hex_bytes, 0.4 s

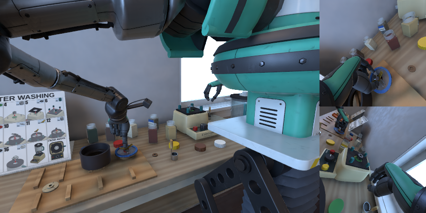R 305 193 942, -26 96 2, -96 -26 6, 10, tips 15 35 124, 21 59 125, 4 60 125, -12 60 122, -27 62 109. L -147 281 573, 0 100 0, 23 -1 -97, 16, tips 15 -25 124, 15 -69 126, 6 -43 74, -10 -40 66, -21 -39 59. Base. Camera 343, -1 24 97, 100 3 0

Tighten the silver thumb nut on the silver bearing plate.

800800800800800800E5E8008008008008008008008008008008008008008008007FD8048097EC803328D63800800800800800800800800800800800800800800800800800800
